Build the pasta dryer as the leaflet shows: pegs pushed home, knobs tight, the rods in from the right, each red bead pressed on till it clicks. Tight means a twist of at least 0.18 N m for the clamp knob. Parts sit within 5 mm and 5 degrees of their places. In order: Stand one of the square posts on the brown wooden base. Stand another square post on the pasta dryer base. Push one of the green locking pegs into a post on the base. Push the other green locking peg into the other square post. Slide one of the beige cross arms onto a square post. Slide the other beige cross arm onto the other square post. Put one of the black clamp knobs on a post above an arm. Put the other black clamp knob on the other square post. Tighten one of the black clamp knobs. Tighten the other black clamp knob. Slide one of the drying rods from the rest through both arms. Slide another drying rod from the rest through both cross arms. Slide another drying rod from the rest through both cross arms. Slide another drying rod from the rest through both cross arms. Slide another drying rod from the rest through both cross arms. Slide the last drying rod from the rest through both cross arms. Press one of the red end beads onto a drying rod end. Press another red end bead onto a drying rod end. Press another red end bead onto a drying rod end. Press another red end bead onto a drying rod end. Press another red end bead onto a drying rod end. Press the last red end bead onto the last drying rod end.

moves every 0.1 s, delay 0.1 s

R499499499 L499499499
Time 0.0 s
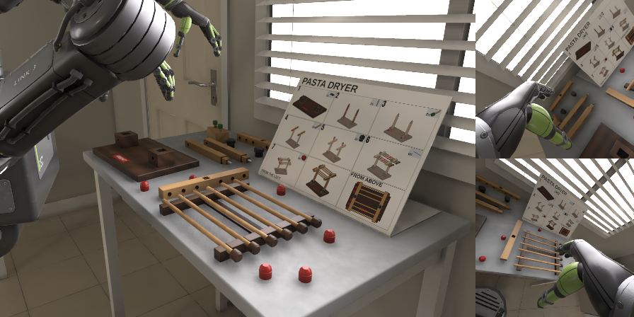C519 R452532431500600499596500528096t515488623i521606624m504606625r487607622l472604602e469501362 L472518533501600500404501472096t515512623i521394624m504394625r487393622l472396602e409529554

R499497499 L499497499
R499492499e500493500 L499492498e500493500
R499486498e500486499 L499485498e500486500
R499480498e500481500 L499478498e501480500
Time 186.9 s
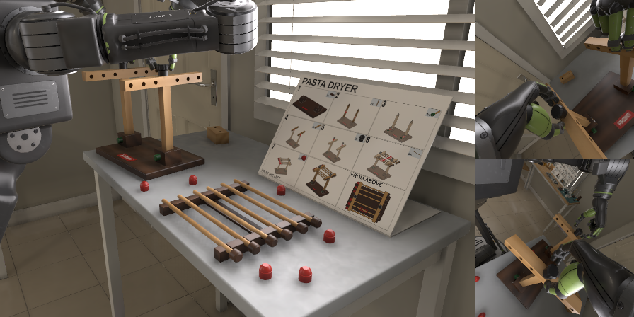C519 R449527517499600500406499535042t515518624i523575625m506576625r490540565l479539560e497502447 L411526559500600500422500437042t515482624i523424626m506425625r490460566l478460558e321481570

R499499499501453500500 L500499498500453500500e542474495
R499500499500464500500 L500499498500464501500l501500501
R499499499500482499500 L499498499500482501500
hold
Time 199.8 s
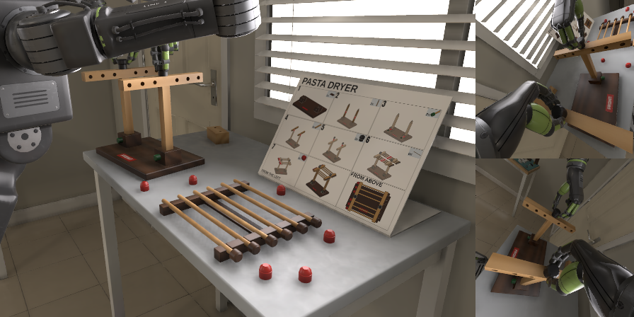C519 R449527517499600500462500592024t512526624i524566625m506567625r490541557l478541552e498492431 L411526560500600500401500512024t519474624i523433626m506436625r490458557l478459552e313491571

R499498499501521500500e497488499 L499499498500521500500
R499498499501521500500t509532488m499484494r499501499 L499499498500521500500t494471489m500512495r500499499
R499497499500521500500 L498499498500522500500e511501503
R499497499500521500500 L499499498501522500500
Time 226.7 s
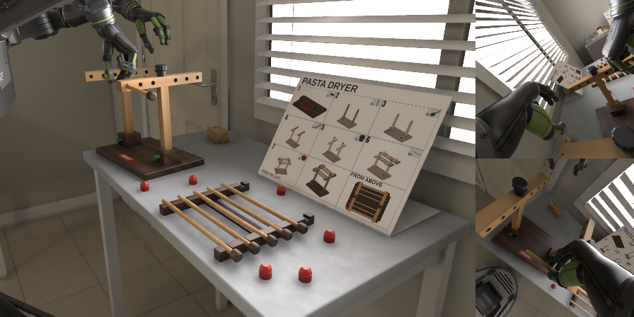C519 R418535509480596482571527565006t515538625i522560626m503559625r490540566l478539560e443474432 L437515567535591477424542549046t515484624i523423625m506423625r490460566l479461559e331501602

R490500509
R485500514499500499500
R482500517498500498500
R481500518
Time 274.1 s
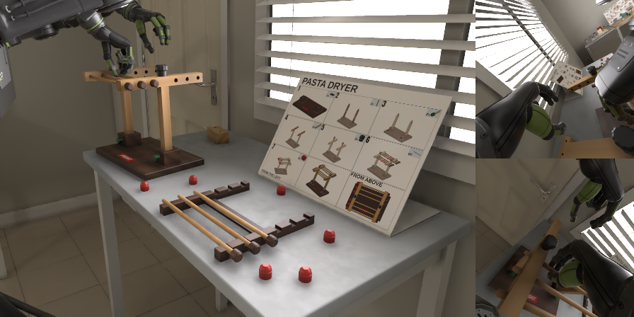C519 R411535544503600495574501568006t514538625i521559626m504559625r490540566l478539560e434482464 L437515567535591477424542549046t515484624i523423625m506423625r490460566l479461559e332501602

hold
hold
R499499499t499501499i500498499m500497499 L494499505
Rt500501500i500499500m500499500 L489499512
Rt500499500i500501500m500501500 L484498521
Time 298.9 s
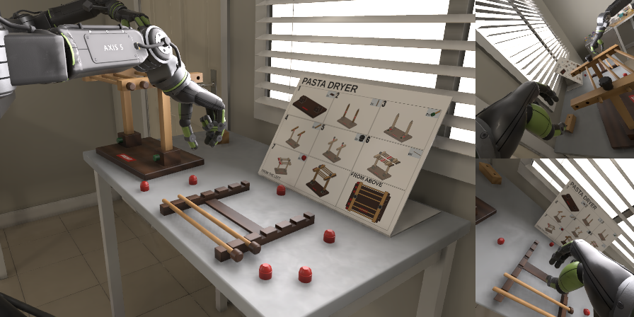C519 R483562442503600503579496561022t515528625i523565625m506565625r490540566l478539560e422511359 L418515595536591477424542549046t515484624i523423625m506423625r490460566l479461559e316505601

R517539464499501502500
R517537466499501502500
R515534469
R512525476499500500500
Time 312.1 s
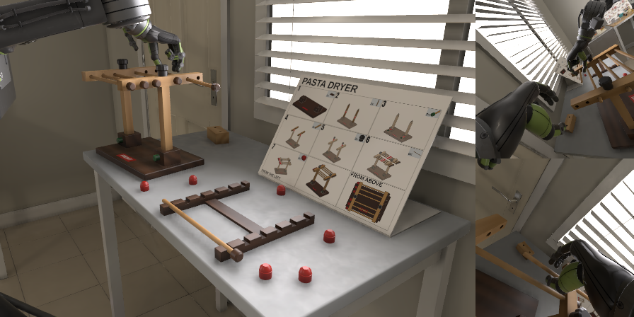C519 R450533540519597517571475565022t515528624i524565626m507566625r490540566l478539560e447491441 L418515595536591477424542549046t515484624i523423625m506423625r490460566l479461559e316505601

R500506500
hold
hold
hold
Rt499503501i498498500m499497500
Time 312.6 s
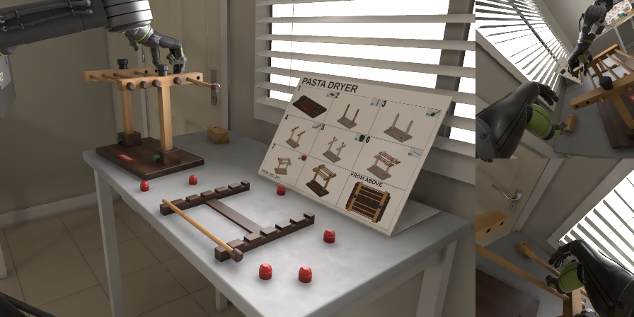C519 R450535540518597517571475565022t515528624i524565626m507566625r490540566l478539560e447492441 L418515595536591477424542549046t515484624i523423625m506423625r490460566l479461559e316505601

hold
Rt500504500i498498500m499497500
Rt501506499i499498500m499496499
Rt501507499i500497500m499496499
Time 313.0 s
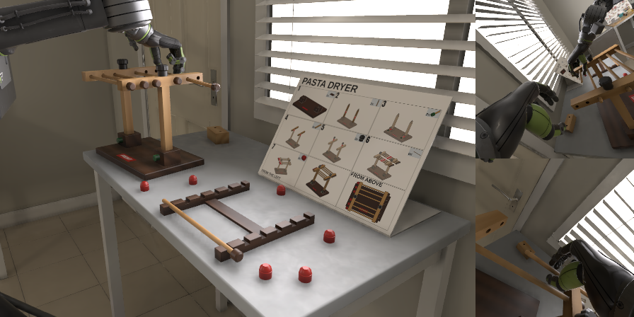C519 R451535540518597517571475565014t515533625i522563626m505562625r490540566l478539560e447492441 L418515595536591477424542549046t515484624i523423625m506423625r490460566l479461559e316505601

Ri500497500m499496499
Rt501505499i500496499m499496499
Rt500506499i499496499
R500499498i499496499m499496499
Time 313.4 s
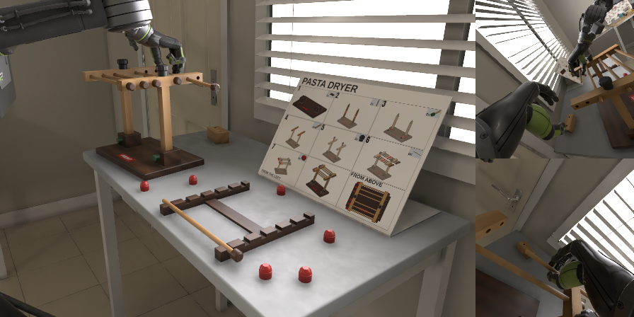C519 R451535540519597517571475565007t515537624i522559625m504559625r490540566l478539560e447492441 L418515595536591477424542549046t515484624i523423625m506423625r490460566l479461559e316505601

Rm500496498
Rt499507499i500496499
Rt499508498
R498499499t499510497
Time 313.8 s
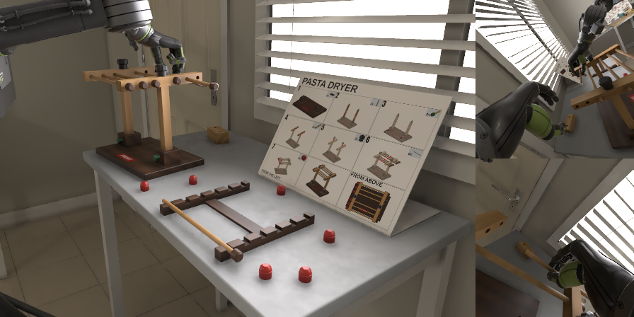C519 R451535540519597517571475565006t515537625i521558625m504558624r490540566l478539560e447492441 L418515595536591477424542549046t515484624i523423625m506423625r490460566l479461559e316505601

R494499504
R490499509500500499500
R486499514499500498500
R482499517
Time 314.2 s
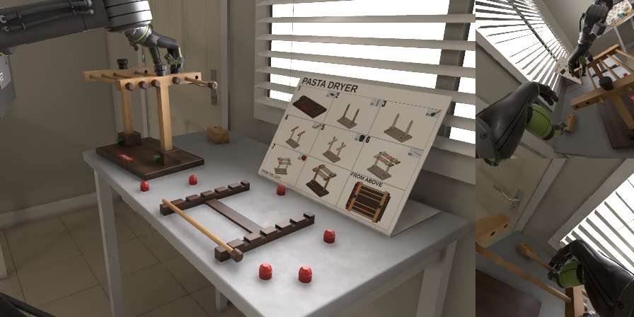C519 R447535544520597516571475566006t514538625i521559625m503558624r490540566l478539560e446492446 L418515595535591477424542549046t515484624i523423625m506423625r490460566l479461559e316505601

R481500518498500499500e489495526
R482500517498500499500
R485499513
R489500509500500499500
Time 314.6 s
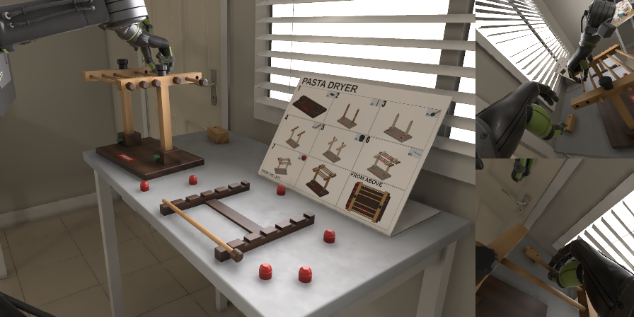C519 R440536552521597514571475566006t514538625i521559625m504558624r490540566l478539560e442490456 L418515595536590477424543549046t515484624i523423625m506423625r490460566l479461559e316505601

R494499504
hold
hold
hold
hold
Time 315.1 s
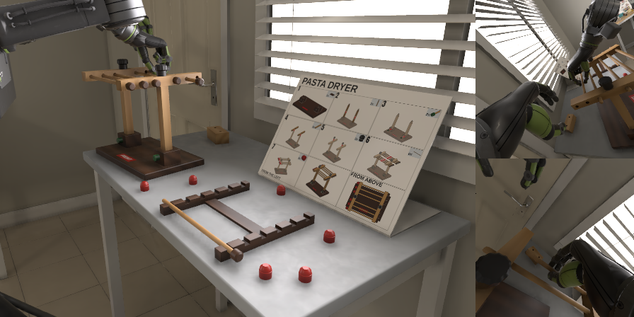C519 R439536553522597514571475566006t514538625i521559625m504558624r490540566l478539560e441490458 L418515595536591477424542549046t515484624i523423625m506423625r490460566l479461559e316505601

R496499501
R494499503500499500500
R493499504
R494499504
R496499502
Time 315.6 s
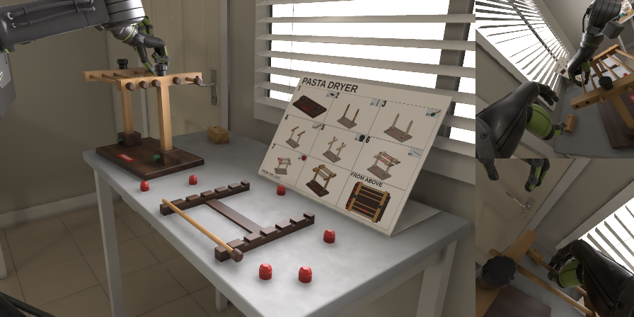C519 R437536555521597514570475567006t514538625i521559625m504558624r490540566l478539560e439491460 L418515595536591477424542549046t515484624i523423625m506423625r490460566l479461559e316505601

hold
hold
hold
hold
R495499503
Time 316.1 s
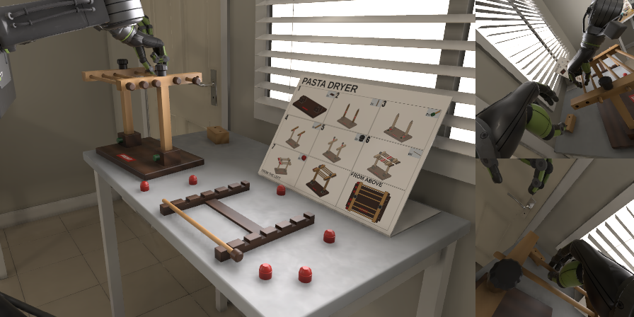C519 R436536556521597514570475567006t514538625i521559625m504558624r490540566l478539560e439491460 L418515595536591477424542549046t515484624i523423625m506423625r490460566l479461559e316505601

R491499508
R488499511
R487499511
R488498510
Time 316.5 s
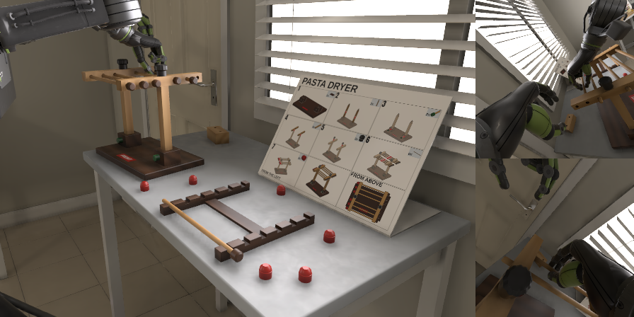C519 R432536560521597514570475567006t514538625i521559625m504558624r490540566l478539560e436491466 L418515595536591477424542549046t515484624i523423625m506423625r490460566l479461559e316505601

R491498507e490496512
R495499503e494498507
hold
hold
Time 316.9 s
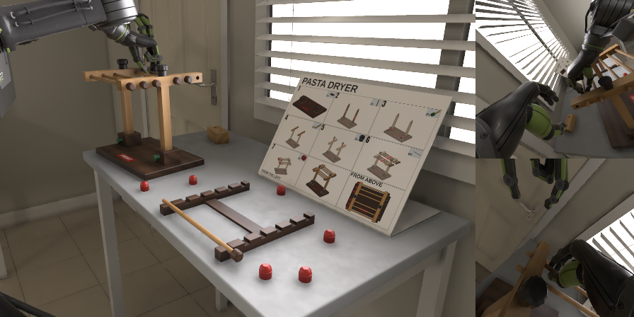C519 R429536563522597513570475567006t514538625i521559625m504558624r490540566l478539560e434491468 L418515595536591477424542549046t515484624i523423625m506423625r490460566l479461559e316505601

hold
hold
hold
R498498499t500502499i500497499m500497499
Rt500501500i500499500m500499500
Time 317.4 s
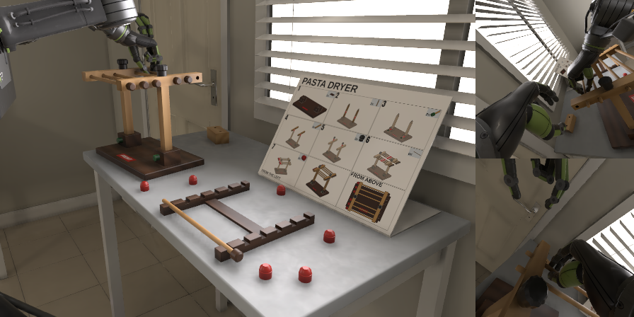C519 R429536563522597514570475567006t513537625i521558625m503558624r490540566l478539560e434491468 L418515595536591477424542549046t515484624i523423625m506423625r490460566l479461559e316505601

Rt500499500i500501500m500501500
R499497498t500498500i500504500m500504500
R498490497t500496500i499506500m499505500
R497481493t501491499i501507500m501508500
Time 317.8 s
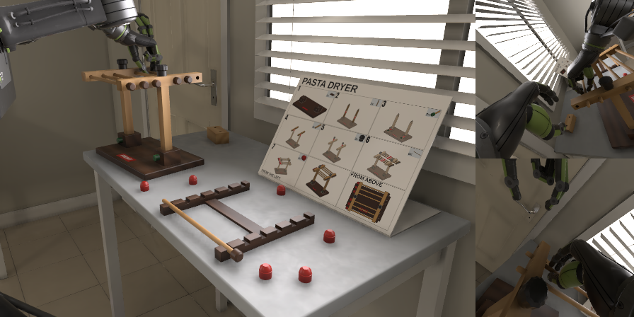C519 R429534563521597514570475567013t513534625i521562625m503562624r490540566l478539560e434490468 L418515595536591477424542549046t515484624i523423625m506423625r490460566l479461559e316505601

R500475483499501501500t501493499i502503500m502504501
R505473472499501502500m503501501
R513478461498501503500t501499500e516488468
R518484453497501504500e518490461
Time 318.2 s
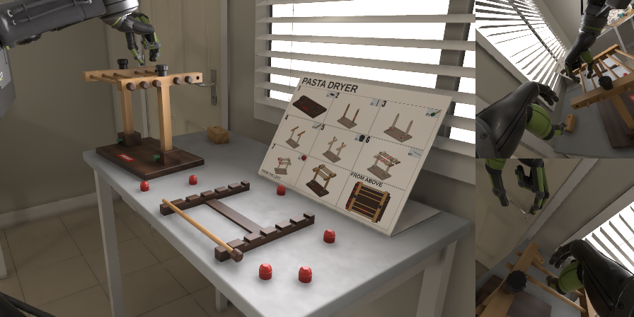C519 R431524552519597512571478566023t514528624i523565625m506565625r490540566l478539560e438484459 L418515595536590477424543549046t515484624i523423625m506423625r490460566l479461559e316505601

R521486450497501504500e518494457
R520487451497501504500e516497456
R520487451497501505500e513498456
R520488451497501505500e510498455
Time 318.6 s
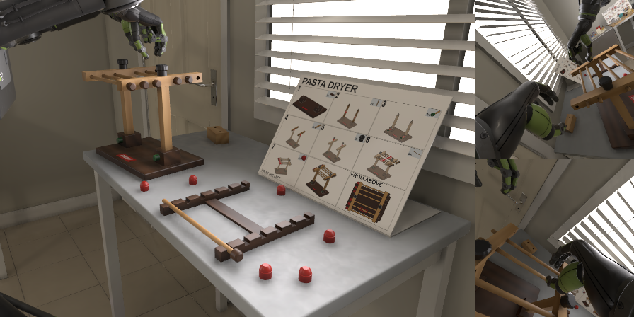C519 R440519531513599508574485566022t515528624i523565625m506565625r490540566l478539560e445482439 L418515595536591477424543549046t515484624i523423625m506423625r490460566l479461559e316505601

R520488450497501504500
R520488450497501504500
R520491450497501505500
R520496450496501505500
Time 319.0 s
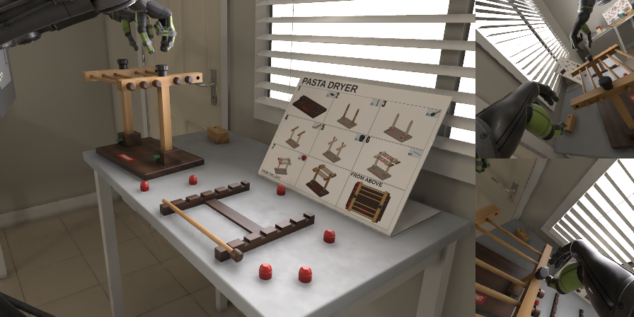C519 R449514510507600504575492565022t515528624i523565625m506565625r490540566l478539560e448484418 L418515595536591477424543549046t515484624i523423625m506423625r490460566l479461559e316505601

R521501449496501504500
R520506450497501504500e495511455
R519512451497501504500e493514456
R519517452497501504500e491516459
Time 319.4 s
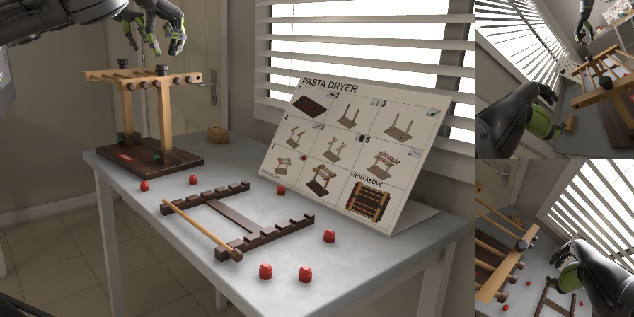C519 R458517488501600499576500564022t515528624i523565625m506565625r490540566l478539560e446489398 L418515595536591477424543549046t515484624i523423625m506423625r490460566l479461559e316505601

R518523454497501504500e489518461
R517528457497501504500
R515532460497500503500
R515535461498500503500
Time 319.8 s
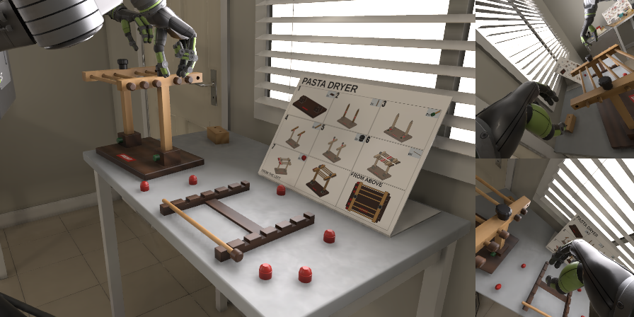C519 R465529470495600495577507564022t515528624i523565625m506565625r490540566l478539560e440498382 L418515595536591477424542549046t515484624i523423625m506423625r490460566l479461559e316505601

R514537462498501503500
R514537463498501503500
R514536463498501503500
R514537463498501503500
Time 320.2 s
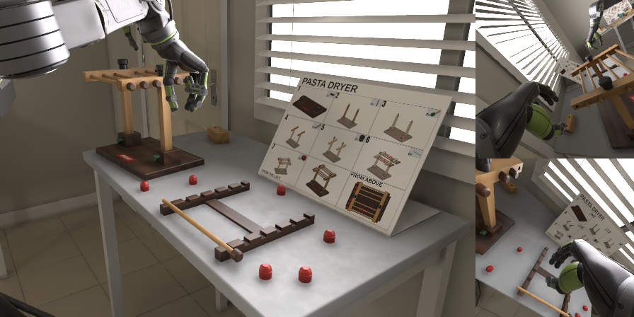C519 R472546454490599493577512563022t515528624i523565625m506565625r490540566l478539560e433506370 L418515595536591477424542549046t515484624i523423625m506423625r490460566l479461559e316505601

R513537464498501503500
R513537464497501503500
R514537463497501502500e487505487
R514536464498501502500
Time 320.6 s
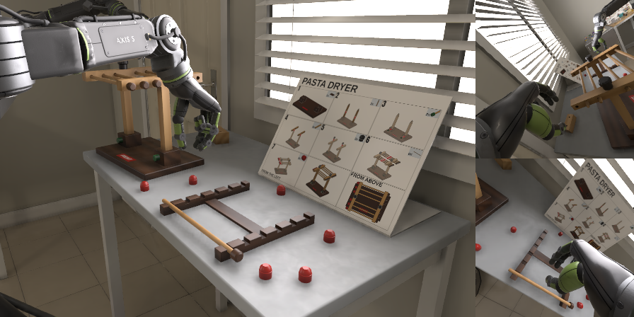C519 R478562438485598489577518561022t515528624i523565625m506565625r490540566l478539560e426510363 L418515595536591477424542549046t515484624i523423625m506423625r490460566l479461559e316505601

R513536464498501503500
R513537464498500503500
R513535465498500502500
R511531468498501502500
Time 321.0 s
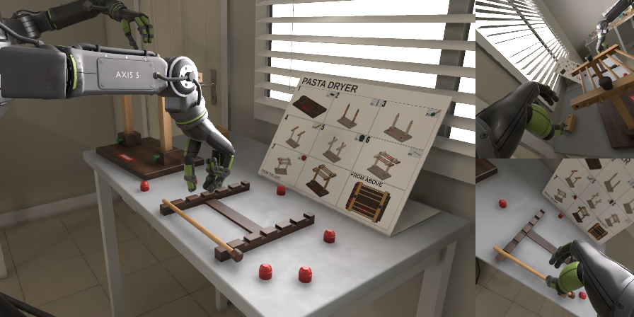C519 R484578423481597486577523560022t515528624i523565625m506565625r490540566l478539560e423512360 L418515595536591477424542549046t515484624i523423625m506423625r490460566l479461559e316505601

R508524475499501502500
R505516484
R502507492499500500500
hold
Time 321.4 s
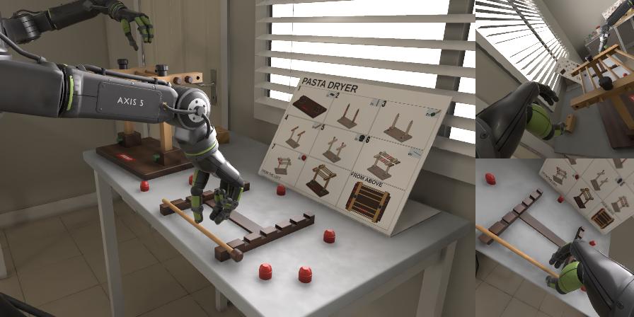C519 R487586415479597485577526559022t515528624i523565625m506565625r490540566l478539560e423514360 L418515595536591477424542549046t515484624i523423625m506423625r490460566l479461559e316505601

hold
hold
hold
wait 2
R500499501
